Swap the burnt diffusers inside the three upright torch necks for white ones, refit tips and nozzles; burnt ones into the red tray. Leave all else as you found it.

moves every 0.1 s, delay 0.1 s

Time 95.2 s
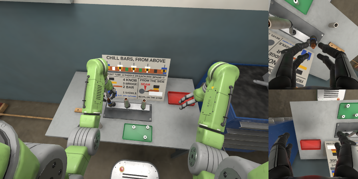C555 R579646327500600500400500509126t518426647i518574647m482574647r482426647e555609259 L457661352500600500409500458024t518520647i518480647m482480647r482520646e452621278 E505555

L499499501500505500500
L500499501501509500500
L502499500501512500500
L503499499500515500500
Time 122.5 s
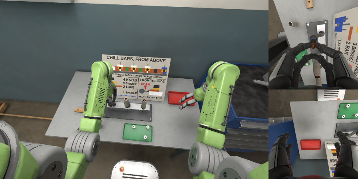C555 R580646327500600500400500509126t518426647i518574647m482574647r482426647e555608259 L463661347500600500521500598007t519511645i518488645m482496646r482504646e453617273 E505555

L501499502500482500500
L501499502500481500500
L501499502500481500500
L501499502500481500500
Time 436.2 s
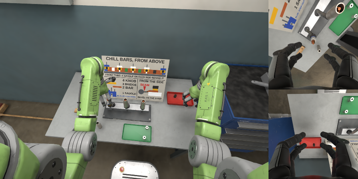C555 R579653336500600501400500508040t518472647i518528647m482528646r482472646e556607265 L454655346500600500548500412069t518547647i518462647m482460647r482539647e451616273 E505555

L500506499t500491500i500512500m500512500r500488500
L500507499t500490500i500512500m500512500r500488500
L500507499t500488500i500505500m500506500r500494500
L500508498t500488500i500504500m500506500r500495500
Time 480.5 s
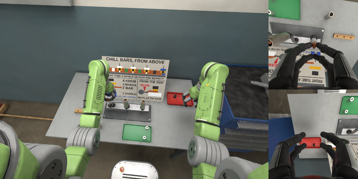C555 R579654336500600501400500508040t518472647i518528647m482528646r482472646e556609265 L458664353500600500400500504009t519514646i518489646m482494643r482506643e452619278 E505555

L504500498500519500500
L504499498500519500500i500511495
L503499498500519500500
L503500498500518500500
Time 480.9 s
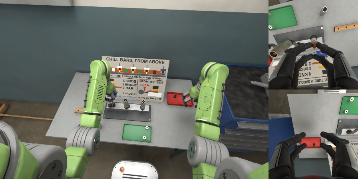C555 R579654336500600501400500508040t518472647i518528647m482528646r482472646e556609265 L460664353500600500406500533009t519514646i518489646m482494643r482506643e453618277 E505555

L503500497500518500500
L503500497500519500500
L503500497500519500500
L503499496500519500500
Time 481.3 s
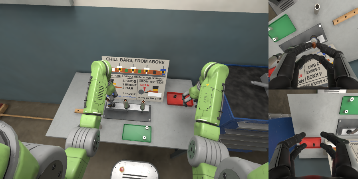C555 R579654336500600501400500508040t518472647i518528647m482528646r482472646e556609265 L461664352500600500419500559009t519514646i518489645m482494643r482506643e453617277 E505555

L503500496500519500500
L503500496500519499500
L503499496500519499500
L502500496500519500500
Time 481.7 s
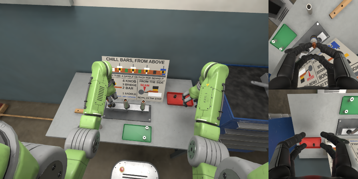C555 R579654336500600501400500508040t518472647i518528647m482528646r482472646e556609265 L462664351500600500439500579009t519514646i518489645m482494643r482506643e453616275 E505555

L502500496500519500500
L502500496500518500500
L502500496500518500500
L501500496500519500500
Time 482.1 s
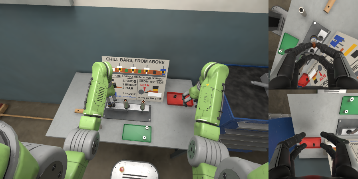C555 R579654336500600501400500508040t518472647i518528647m482528646r482472646e556609265 L463664350500600500464500593009t519514646i518489645m482494643r482506643e453615274 E505555

L501500496500519500500
L501499495500519500500
L501500495500519500500
L501500495500519500500t499490495
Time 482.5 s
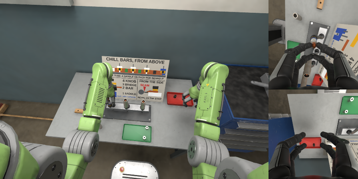C555 R579654336500600501400500508040t518472647i518528647m482528646r482472646e556609265 L463664348500600500493500600009t519514646i518489645m482494643r482506643e453614273 E505555

L500500495500519500500i501511496
L500500495500519500500
L500499496500518500500e500503500
L500499496499518500500e500505500
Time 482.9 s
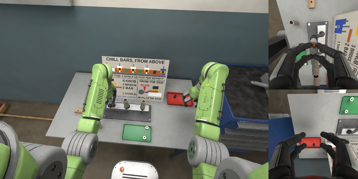C555 R579654336500600501400500508040t518472647i518528647m482528646r482472646e556609265 L462664347499600500522500598009t518514646i518489646m482494643r482506643e453612271 E505555

L500499496499519499500
L499499496500519499500
L499499496500519500500e499501498
L499499496500519500500e500503499
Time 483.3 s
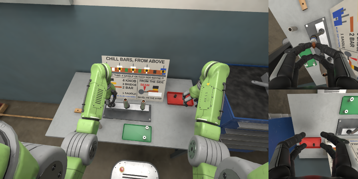C555 R579653336500600501400500508040t518472647i518528647m482528646r482472646e556609265 L462663345500600500549500587009t518514645i518489646m482494643r482506643e453612270 E505555

L499499496500519500500
L498500496500519500500
L498500496500519500500
L498500497500519500500
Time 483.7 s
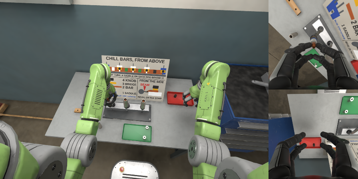C555 R579652336500600501400500508040t518472647i518528647m482528646r482472646e556608265 L461662344500600500572501569009t518514645i518489646m482494643r482506643e452612269 E505555

L498500497500519500500
L498500496500519500500
L498500497500519500500
L497500497500519500500
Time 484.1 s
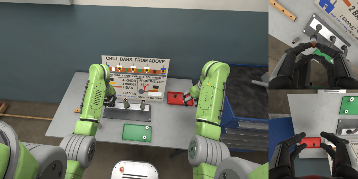C555 R579652336500600501400500508040t518472647i518528647m482528646r482472646e556608265 L460662344499600500589501546009t518513645i518489646m482494643r482506643e452610268 E505555

L497500497500519500500
L497500497500518500500
L498500498500514499500t500491497i500512494
L499500498500510499500
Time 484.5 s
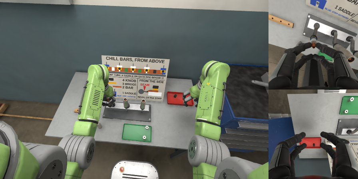C555 R579652336500600501400500508040t518472647i518528647m482528646r482472646e556608265 L458662343499600500598501520009t518513645i518488646m482494643r482506643e452609267 E505555

L499500498500506500500
hold
hold
hold
hold
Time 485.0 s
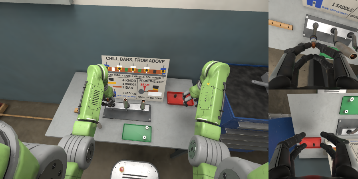C555 R579652336500600501400500508040t518472647i518528647m482528646r482472646e556608265 L458662343500600500599500512011t519514646i518488646m482493644r482507644e451609267 E505555

Lt500496499i500507498m500504499r500496499
Lt500501500i500501500m500501500r500499500
Li500499500m500499500r500501500
Lt500501500i500498500m500498500r500502500
Lt500502500i500498500m500498500r500502500
Lt500503500i500497500m500497500r500503500
Lt500503500i500497500m500497500r500503500
Li500497500m500493501r500507501
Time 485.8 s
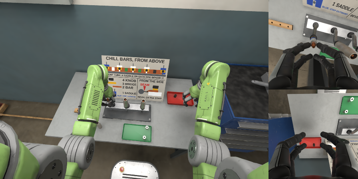C555 R579652336500600501400500508040t518472647i518528647m482528646r482472646e556608265 L458663343500600500599500513016t519516646i518485646m482491644r482509644e451609267 E505555

Lt500502500i500497500m500492502r500508502
Lm500493502r500507502
L500499499500498500500i500498501m500495502r500505502
Re500499501 L501500499500494500500m500497501r500503501e500507502
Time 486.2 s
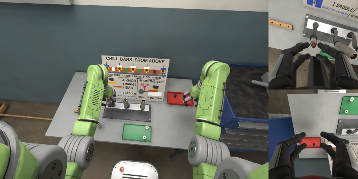C555 R579652336500600501400500508040t518472647i518528647m482528646r482472646e556608265 L458663343500600500599500513022t519519646i518482646m482483646r482517646e451609267 E505555

L502500499500489500500e501506502
L502499500500484500500t500501501
L502498500500482500500
L502499500500481500500
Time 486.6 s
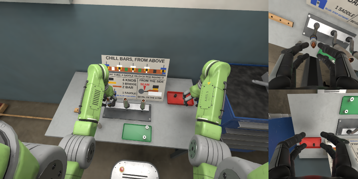C555 R579651336500600501400500508040t518472647i518528647m482528646r482472646e556607265 L459662344500600500596500528024t519520646i518480647m482481647r482519647e452610268 E505555

L502499500501481500500
L502500500500481500500
L503500500500481500500
L503499501500481500500
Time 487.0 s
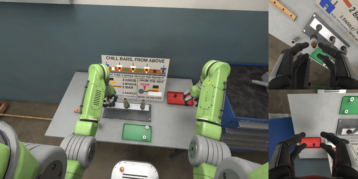C555 R579651336500600501400500508040t518472647i518528647m482528646r482472646e556607265 L460662344500600500584500554024t519520647i518480647m482481647r482519647e452611269 E505555

L502500501500481500500
L502499501500481500500
L502499501500481500500
L502499501500481500500
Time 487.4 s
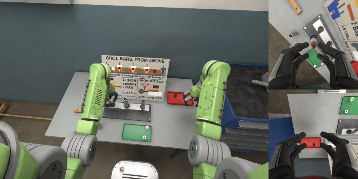C555 R579651336500600501400500508040t518472647i518528647m482528646r482472646e556607265 L461662345500600499565501576024t519520647i518480647m482481647r482519647e452613270 E505555

L501499501500481500500
L501499502501481500500
L501499502501481500500
L501500502500481500500
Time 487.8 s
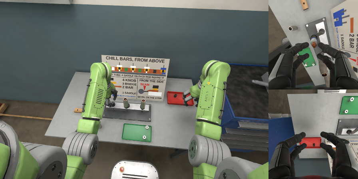C555 R579651336500600501400500508040t518472647i518528647m482528646r482472646e556607265 L462662346500600500540500592024t519520647i518480647m482481647r482519647e452614271 E505555

L500500502500482500500
L500500502500482500500
L500500502500481500500
L500499502500481500500
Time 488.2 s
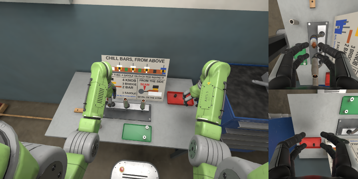C555 R579651336500600501400500508040t518472647i518528647m482528646r482472646e556607265 L462662347500600500512500599024t519520647i518480647m482481647r482519647e453616273 E505555

L500499502500481500500
L500499502500481500500
L499499502500481500500
L499499502500481500500
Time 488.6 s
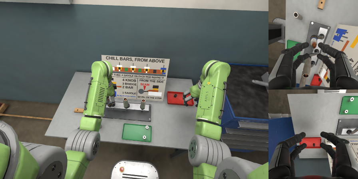C555 R579651336500600501400500508040t518472647i518528647m482528646r482472646e556607265 L463662349500600499483501599024t519520647i518480647m482481647r482519647e453617274 E505555

L499499502500481500500
L499499502501481500500
L498500501500481500500
L498499502500481500500
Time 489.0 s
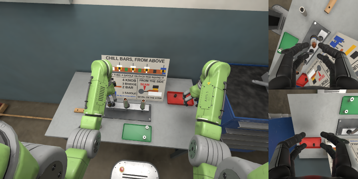C555 R579651336500600501400500508040t518472647i518528647m482528646r482472646e556607265 L462662350500600500455500589024t519520647i518480647m482481647r482519647e453619276 E505555

L498499502500481500500
L498499501500481500500
L498500501500482500500
L497500501500482500500
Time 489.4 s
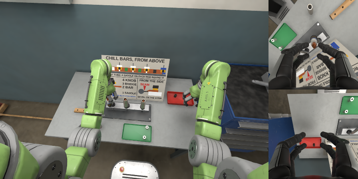C555 R579651336500600501400500508040t518472647i518528647m482528646r482472646e556607265 L462661351500600499431500573024t519520647i518480647m482481647r482519647e453620277 E505555

L497499501500481500500
L497498501501481500500
L497499501501481500500
L497500500500481500500
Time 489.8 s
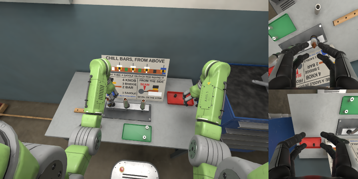C555 R579651336500600501400500508040t518472647i518528647m482528646r482472646e556607265 L460661352500600500414500550024t519520647i518480647m482481647r482519647e453621278 E505555

L497500500500481500500
L497499500500481500500
L496499500500481500500e499498501
L497499499500481500500e499497500
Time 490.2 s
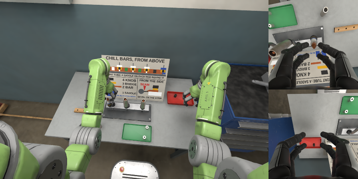C555 R579651336500600501400500508040t518472647i518528647m482528646r482472646e556607265 L459661353500600500403500523024t519520647i518480647m482481647r482519647e452623279 E505555

L497500499500481500500e499500501
L497500499500482500500e499499501
L497499499500482500500e499498500
L497499499500481500500e499500500
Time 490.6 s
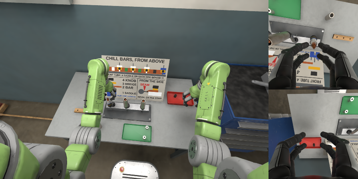C555 R579652336500600501400500508040t518472647i518528647m482528646r482472646e556608265 L458662353500600500400500494024t519520647i518480647m482481647r482519647e452623279 E505555

L497500499500481500500
L496499499500481500500
Re500501501 L496499498500481500500e499498499
L497499498500481500500
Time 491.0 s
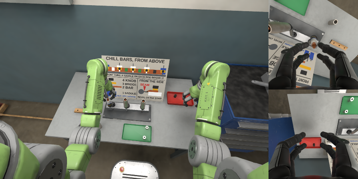C555 R579652336500600501400500508040t518472647i518528647m482528646r482472646e556608265 L456662353500600500406500466024t519520647i518480647m482481647r482519647e452623279 E505555

L497499497500481500500
L497500497501481500500
L497500498501481500500
L498500497500482500500
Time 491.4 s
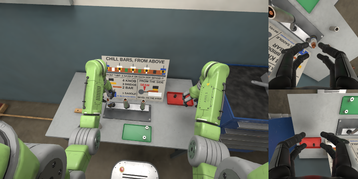C555 R579653336500600501400500508040t518472647i518528647m482528646r482472646e556609265 L455663352500600500420500440024t519520647i518480647m482481647r482519647e451624278 E505555

L498499497500482500500
L498499497500481500500
L498498497500481500500
L498499496500481500500
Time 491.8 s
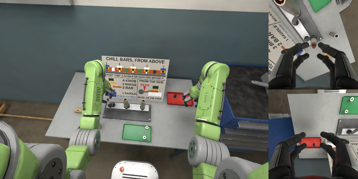C555 R579653336500600501400500508040t518472647i518528647m482528646r482472646e556609265 L454663352500600500440500420024t519520647i518480647m482481647r482519647e451626278 E505555

L498500496500481500500
L498500497500481500500
L499499497500481500500
L499499496500481500500
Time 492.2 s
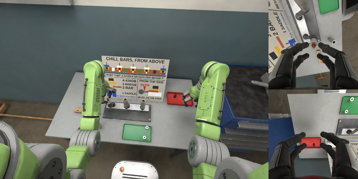C555 R579653336500600501400500508040t518472647i518528647m482528646r482472646e556609265 L453663351500600500466500406024t519520647i518480647m482481647r482519647e451627278 E505555

L499500495500481500500
L499500495500481500500
L499499496500481500500
L499499496500481500500
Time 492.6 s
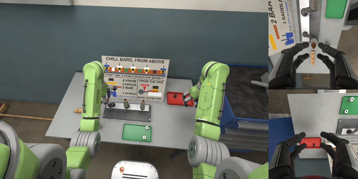C555 R579653336500600501400500508040t518472647i518528647m482528646r482472646e556609265 L453663349500600501495501400024t519520647i518480647m482481647r482519647e451629277 E505555

L500500496500482500500
L500499496500482500500
L500499496500481500500
L501499496500481500500
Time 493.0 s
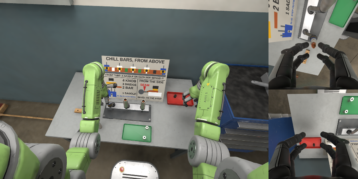C555 R579653336500600501400500508040t518472647i518528647m482528646r482472646e556609265 L453663348500600500523500403024t519520647i518480647m482481647r482519647e451629275 E505555

L501499496500483500500
L501500497500487500500
L500500498500492500500
hold
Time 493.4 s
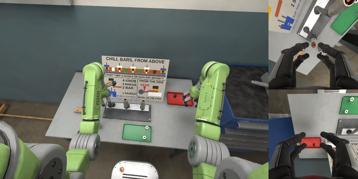C555 R579653336500600501400500508040t518472647i518528647m482528646r482472646e556609265 L453663346499600500547500412024t519520647i518480647m482481647r482519647e451628274 E505555

L500499499
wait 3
L500500499t500496500i500503500m500503500r500497500
Lt500496499i500505499m500505499r500495499e500498499
L500500499t500490496i500514495m500513495r500487495
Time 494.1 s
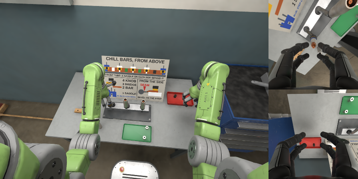C555 R579653336500600501400500508040t518472647i518528647m482528646r482472646e556609265 L453663346499600500549500413023t519519647i518481647m482481647r482519647e451628274 E505555

Lt500497499i500503499m500502499r500498499
Lt500494498i500509497m500508497r500492497
Lt500490496i500515494m500512495r500488495
Lt500485493i500521489m500519491r500481491
